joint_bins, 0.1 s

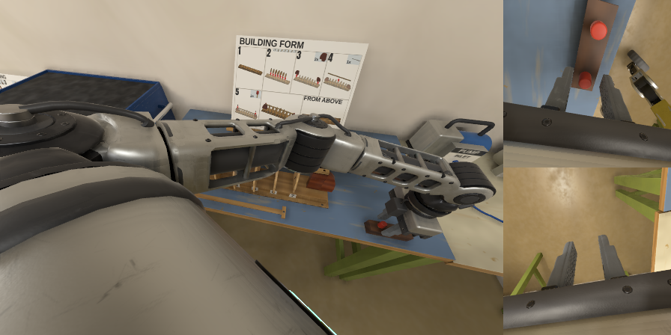R joints 118 86 -116 124 -88 90 98, 329 -360 195, 0 0 -100, 87 48 0, 30. L joints 71 -15 -90 46 73 -82 2, 464 -119 45, 0 0 -100, -88 -48 0, 36. Torso joints 484. Base. Head 41 52. Camera 97 50 504, 47 41 -78, 66 -75 0

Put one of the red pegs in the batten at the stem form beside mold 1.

128 128 128 128 128 128 128 69 128 128 128 128 128 128 127 60 128 128 128 128 128 128
